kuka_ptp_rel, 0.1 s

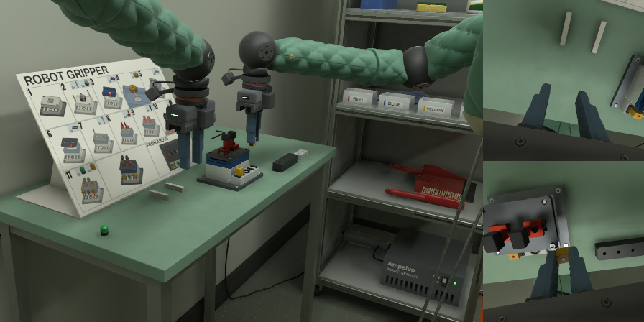R joints 59 13 -78 99 -119 98 53, 655 162 899, 0 0 -100, 47 -88 0, 15. L joints 85 71 -111 123 74 -69 78, 582 385 898, 0 0 -100, 39 -92 1, 34. Torso joints 775. Base. Camera -243 906 1224, 74 -59 -32, -61 -79 4

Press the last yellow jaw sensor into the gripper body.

R: PTP_REL {A1 -0.73, A2 -0.33, A3 -0.42, A4 -0.28, A5 -0.79, A6 -0.35, A7 1.58}
R: GRIP(0.0)
L: PTP_REL {A1 0.42, A2 2.19, A3 -0.38, A4 -0.54, A5 0.43, A6 0.33, A7 -2.82}
SET_base({forward 0.1, left -0.1, turn_left -0.04})
